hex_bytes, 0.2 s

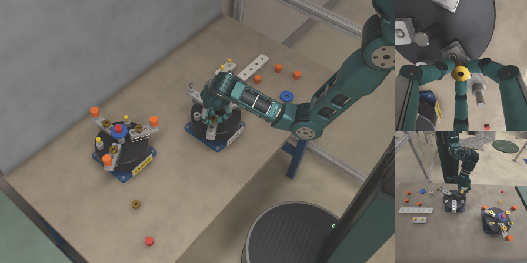R 66 1083 878, 0 100 0, 27 0 -96, 22, tips 0 -20 152, 16 9 152, -18 10 152. Camera 1221, 1 80 60, 100 -1 0

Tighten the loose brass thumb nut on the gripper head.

8048027FE8027F7B27F288008008008008008008037FE7F3
